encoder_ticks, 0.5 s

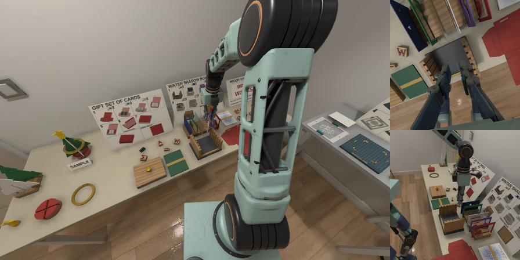R joints 0 27 4 101 -2 53 -8, 518 27 222, -1 0 -100, 22 -97 0, 20. Torso joints 405. Base. Camera -2 131 737, 65 -3 -76, -5 -100 0
2049,2350,2095,3195,2020,2652,1958,20,405,0,0,2048

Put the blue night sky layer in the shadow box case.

1950,2487,2119,3015,1994,2696,2010,20,405,0,0,2048
